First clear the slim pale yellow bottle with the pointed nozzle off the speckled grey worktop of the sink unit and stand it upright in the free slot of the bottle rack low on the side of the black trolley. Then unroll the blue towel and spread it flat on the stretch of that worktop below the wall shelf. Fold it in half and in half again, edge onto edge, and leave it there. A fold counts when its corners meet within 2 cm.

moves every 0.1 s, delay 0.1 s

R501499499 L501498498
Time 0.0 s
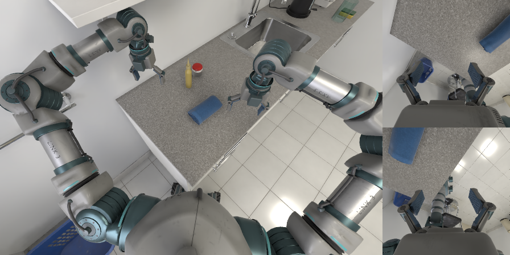C563 R546616327499600500598501478096e609575277 L457618365500600500598500480096e400576310 E512562

R500499498
R496499496499502503500
R490498494498504506500 L500499499
R484497491497507510500e501500499
R477496488496511514500e503499496
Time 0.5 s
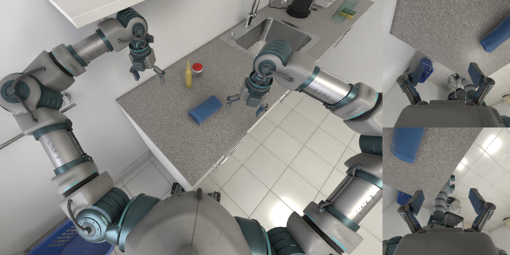C563 R544616326495600498597504476096e609576277 L457618365500600500598500479096e400576310 E512562

R471493484493515518500e505501496
R466489482489518522500e506502496
R461482480486522525500e507501494
R458475479481525526500e507502494
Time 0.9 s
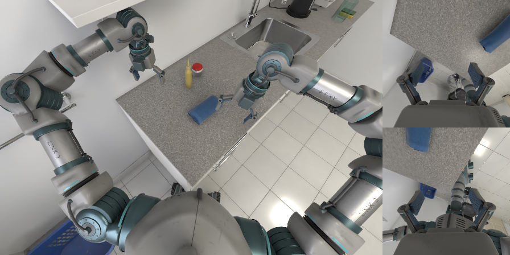C563 R531614320469595492586524454096e611575275 L457619365500600500598500480096e400576310 E512562

R457466480476528528500e508503494
R459458483470531530500e509504493
R462450487464533531500e510503491
R469443494458534531500e510504491
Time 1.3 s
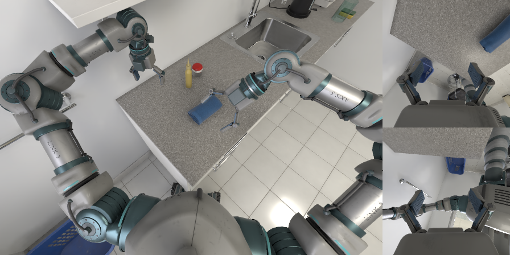C563 R513600312431570484547528417096e614575271 L457619365500600499598500480096e400576310 E512562

R477439503452534531500e511505491
R486438512447533531500e511506491
R496443521444531530500e510505491
R507451529440529530500e510505490
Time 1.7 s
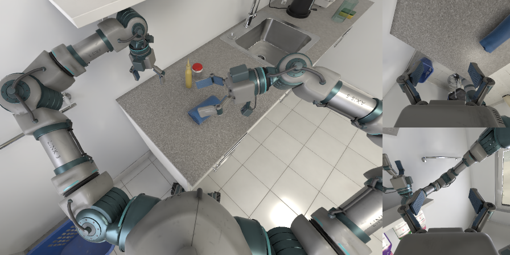C563 R502576314403523495498471404096e618575267 L457619365500600500598500480096e400576310 E512562

R516462535438527531500e510506490
R523474538438526530500e510507491
R528488538439524529500e510507491
R531502535441522529500
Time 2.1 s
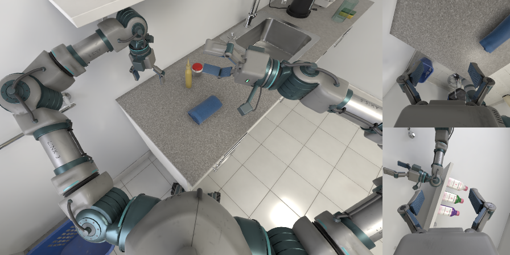C563 R508560328405491531498405467096e622576261 L457618365500600499598500480096e400576310 E512562

R533514531442521528500
R532523524446519525500
R529529516451518523500
R525531508456517520500
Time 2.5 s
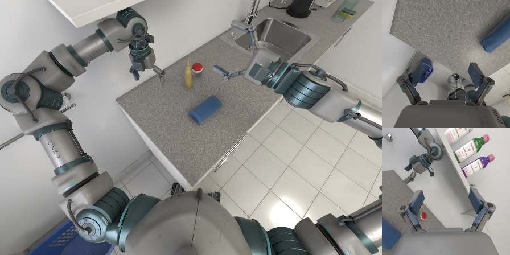C563 R521565342424498564539419543096e625577257 L457619365500600499598500480096e400576310 E512562

R522533503461515517500
R518530498466514514500
R514526495472512511500
R510520494478509509500
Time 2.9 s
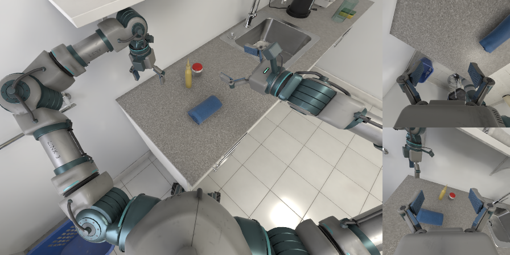C563 R531580344438521575568468566096e627579254 L457618365500600499598500480096e400576310 E512562

R507515494484506506500
R504509495490504503500
R501503497
hold
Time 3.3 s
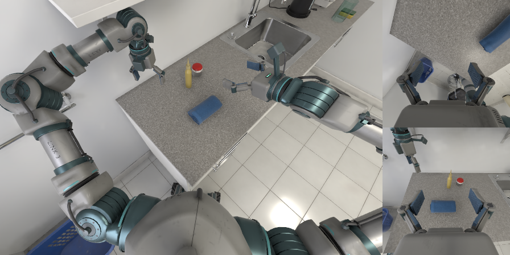C563 R534587342443534574577492563096e628579252 L457618365500600499598500480096e400576310 E512562

R500499499500500500500
hold
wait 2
R500498498
R500497497
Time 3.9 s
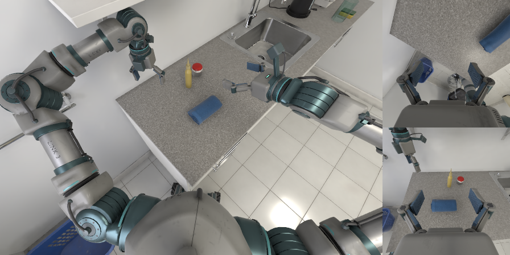C563 R534587342443535574578493563096e628579253 L457618365500600500598500480096e400576310 E512562

hold
hold
R498500501500500500494
R489507515497502499500
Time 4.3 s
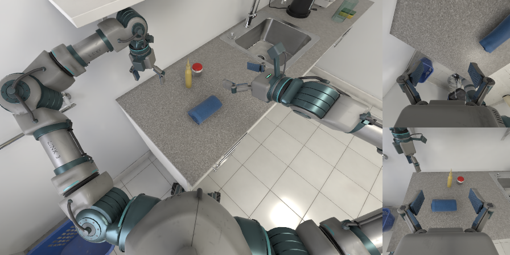C563 R534587342443535574578493563096e628579252 L457618365500600500598500480096e400576310 E512562

R479516529494505498490 L500498499
R473521536493506497500e467486541
R472522537493506497494e465488540
R473522536493506497500e463493540
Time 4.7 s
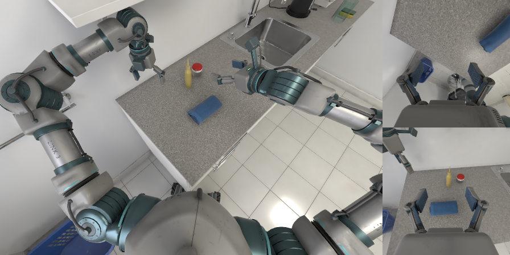C563 R525594355449543575581496558081e619575264 L457618365500600500598500480096e400576310 E512562

R474522536493506497495e461497539
R475524536493506497500e459501537
R475524536493506498494e458504535
R476526535493506498500
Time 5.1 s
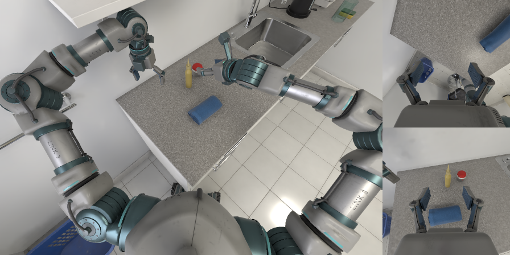C563 R514605371457553573586498552070e604573280 L457618365500600500598500480096e400576310 E512562

R477525534494506497494
R479529532494506497500
R482530528494506498500
R491520517496504499500
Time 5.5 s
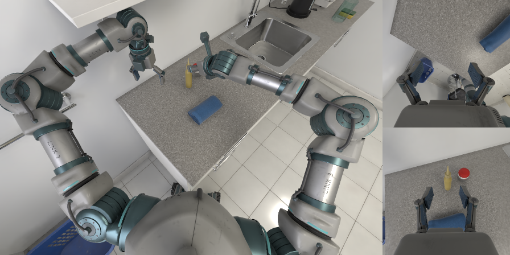C563 R505617386466562570590500544060e586577293 L457618365500600500598500480096e401576310 E512562

R498506505
hold
hold
hold
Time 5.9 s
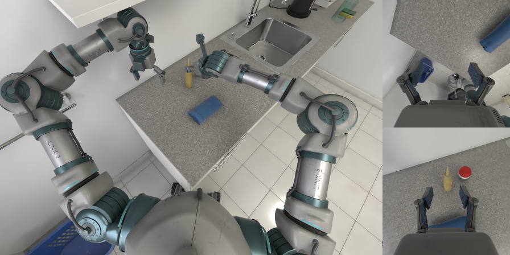C563 R503621388468564569591500542060e581581296 L458618365500600499598500480096e401576309 E512562

hold
hold
R501499499
hold
hold
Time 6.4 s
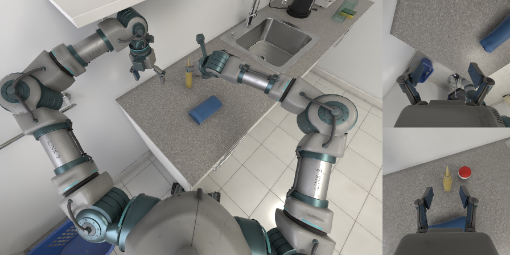C563 R503621389468564569591500542060e581581296 L458618365500600500598500480096e401576310 E512562

R501498498
hold
R499502502500500500496
R496509510e486507507
R494514516500500500492e482513510
R494514516
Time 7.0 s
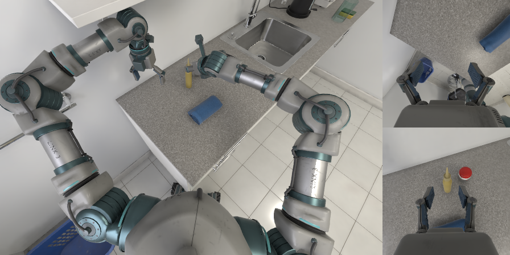C563 R502624392468564569591500542054e578582298 L458618365500600500598500480096e401576310 E512562

R494513515501500500497
R495511514
R495511512500500500497
R495510511
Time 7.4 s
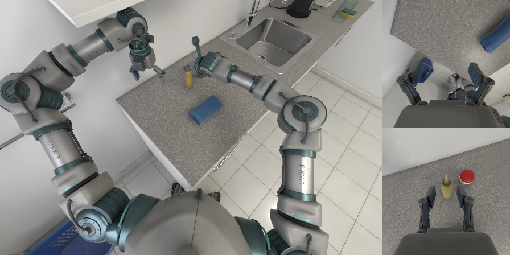C563 R499630399468564569591500542046e572588301 L458618364500600500598500480096e401576309 E512562

R495510511500500500497
R496509510
R498507507501501500500
R499502502
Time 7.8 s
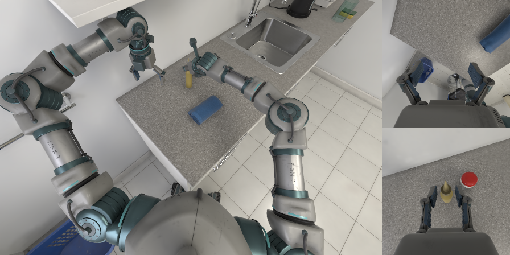C563 R497635404467565569591500543042e566594304 L458618364500600500598500480096e401576309 E512562

hold
hold
R501498497500500500487
hold
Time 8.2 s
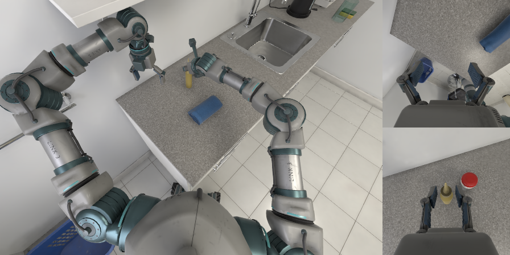C563 R496635405468564569591500542042e565595304 L458618364500600500598500480096e401576309 E512562

R501498498
hold
R501498498500500500487
hold
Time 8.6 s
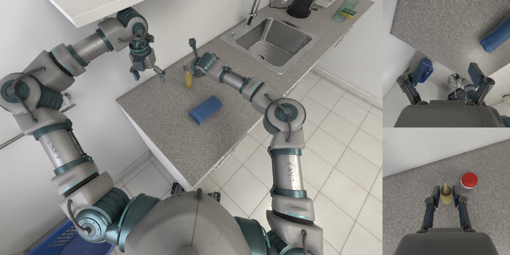C563 R497635405468565569591500542027e565595304 L458618364500600499598500480096e401576309 E512562

hold
hold
R501499498501500500493
R501499498501500500504
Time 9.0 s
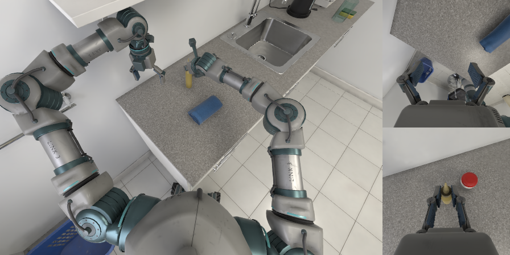C563 R496635405468565569591500542021e565595304 L458618364500600499598500480096e401576309 E512562

hold
hold
hold
hold
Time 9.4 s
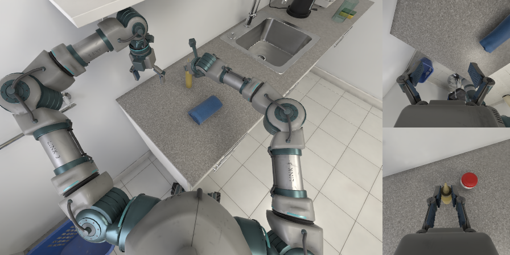C563 R497635405468564570591500542021e565595304 L458618364500600500598500480096e401576310 E512562

R508482489499504500500
R516466479498507500500e513472491
R523462469498509500500e521464485
R527470463498509500500e526467482
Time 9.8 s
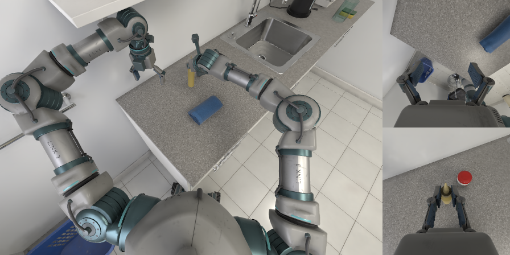C563 R501627399473565571593500536021e569588301 L458618364500600499598500480096e401576309 E512562

R530476461498509500500e527471481
R530480461497509500500e526475480
R530483460497509500500e526478479
R531483459497509499500e525480477
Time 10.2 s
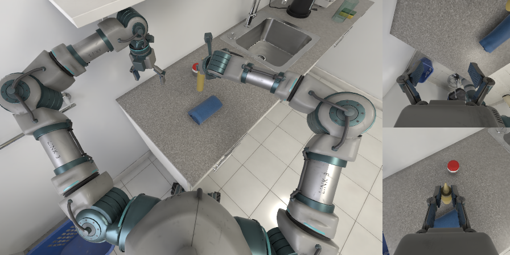C563 R513618384482567572597501523021e581574292 L458618365500600499598500480096e401576310 E512562

R531485459497509499500e524482476
R531487459497509500500e524484475
R531487459498509500500e523486475
R532488458497509499500e522487474
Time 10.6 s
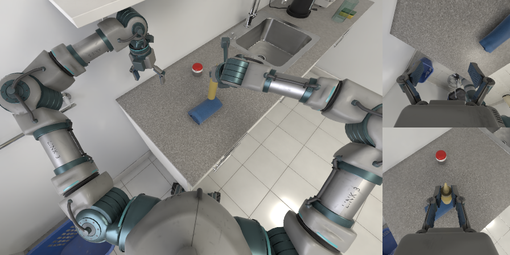C563 R526613367492570571600501510021e593565281 L458618365500600499598500480096e401576310 E512562

R532488458497510499500e521489473
R531489459497510500500e521491472
R531490459498509500500e521493471
R531490458498509500500
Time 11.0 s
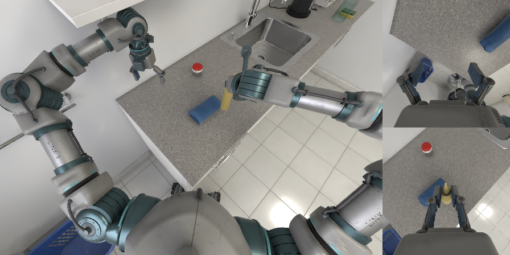C563 R539609350502572569600501496021e603560269 L457618365500600499598500480096e401576310 E512562

R532490457497510499500
R530491461497509499500
R519494475498506500500
hold
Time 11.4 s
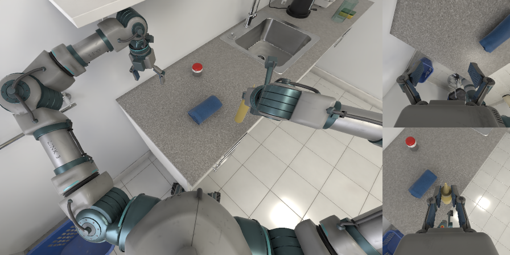C563 R551605334511574567599500484021e612559256 L457618365500600499598500480096e400576310 E512562

hold
hold
hold
hold
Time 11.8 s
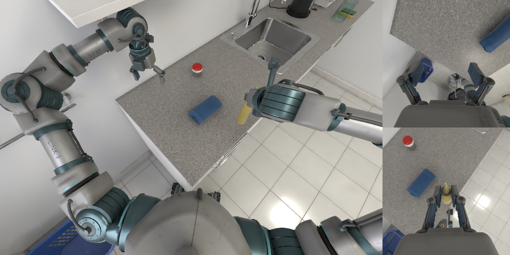C563 R552605333512574566598500482021e613559254 L457619365500600499598500480096e400576310 E512562

R500498497
hold
R500497498
hold
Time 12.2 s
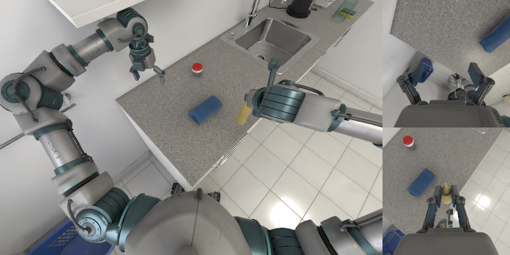C563 R551605333512574566598500482021e613559254 L457618365500600499598500480096e400576310 E512562

hold
hold
E495499
E481495
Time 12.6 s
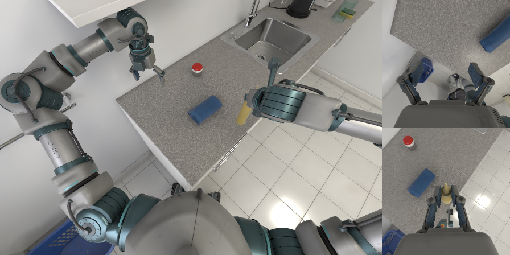C563 R551605333512574566598500482021e613559254 L457618365500600500598500480096e400576310 E512562

E458489
E432482
E406476
E381469
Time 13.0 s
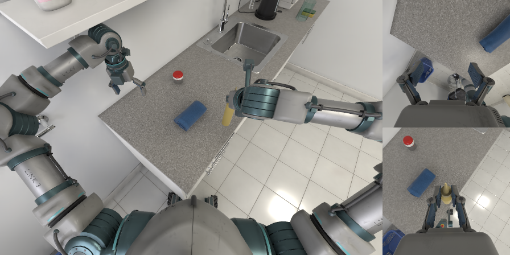C560 R531606340499574567600500501021e607560274 L433619354500600500600500499096e388577289 E501559

R501499499 E360464
E344460
E331457
E324454
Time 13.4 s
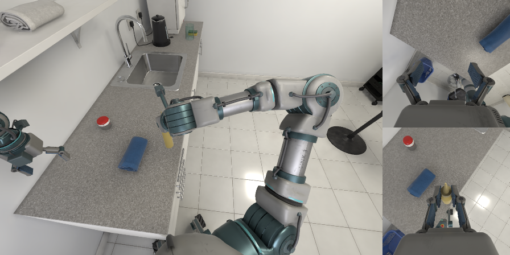C551 R465609337461574555582500558021e564563326 L376622293500600500583500555096e375580214 E466550

E322454
E326455
E335457
E347460
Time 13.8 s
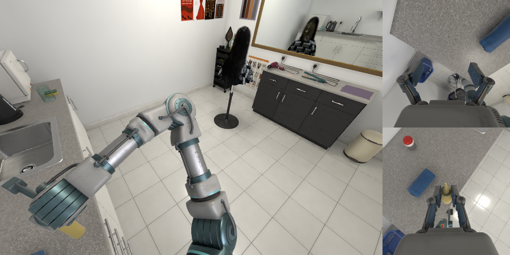C539 R400613282434574512519500598021e479567342 L367626188501600500522500598096e421584130 E423539

E364465
E386471
E411477
E439484
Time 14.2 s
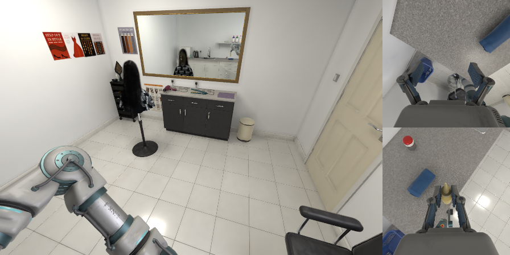C531 R386616224437574478467500594021e425570316 L405630126500600500470500595096e481587103 E392531

hold
hold
hold
hold
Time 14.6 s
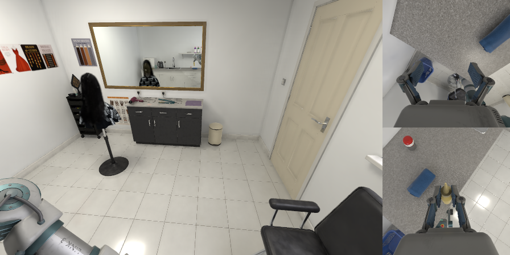C528 R390618200443574465448500585021e408571298 L428631108500600500450500587096e507589102 E380528

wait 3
E499504
E499524
E500555
E500586
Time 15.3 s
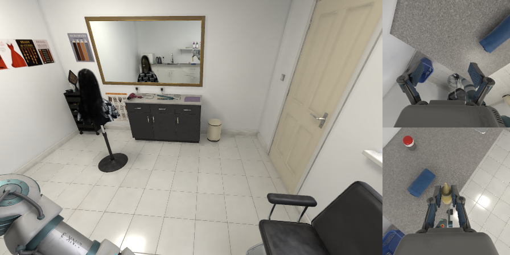C531 R390616200443574465447500585021e407570298 L429630108500600500450500587096e507587102 E380531

E500603
E500599
E500574
hold
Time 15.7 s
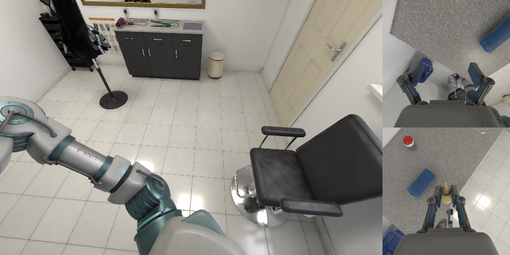C554 R390608204443574465448500585021e407562302 L428621112500600500450500587096e507579106 E380554

hold
hold
hold
hold
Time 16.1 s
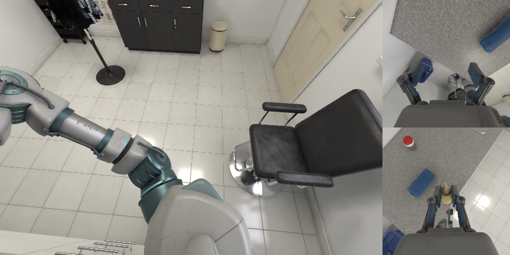C560 R390606205443574465448500585021e407560304 L428619113500600500450500587096e507577108 E380560

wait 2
E506499
E524494
E551486
E582477
E612469
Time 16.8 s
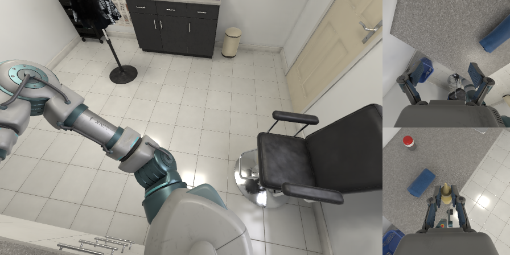C558 R387606219439574472459500591021e417560314 L414620123500600500461500592096e491577107 E387558

E635462
E652458
E661455
E661455
